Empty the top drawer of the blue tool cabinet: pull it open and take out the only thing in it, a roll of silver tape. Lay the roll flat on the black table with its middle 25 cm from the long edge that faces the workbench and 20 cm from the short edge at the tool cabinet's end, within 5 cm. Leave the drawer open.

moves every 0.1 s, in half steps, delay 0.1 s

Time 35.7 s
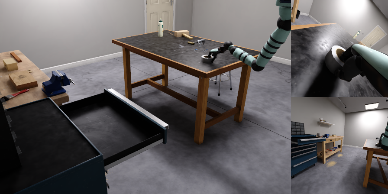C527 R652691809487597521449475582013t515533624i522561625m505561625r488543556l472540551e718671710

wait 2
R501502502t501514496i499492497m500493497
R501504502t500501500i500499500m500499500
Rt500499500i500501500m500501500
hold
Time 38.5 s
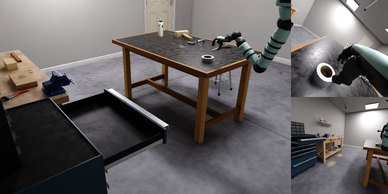C527 R658658801477590538453456576048t515515624i523578625m505578625r489540566l473538560e721673706

done
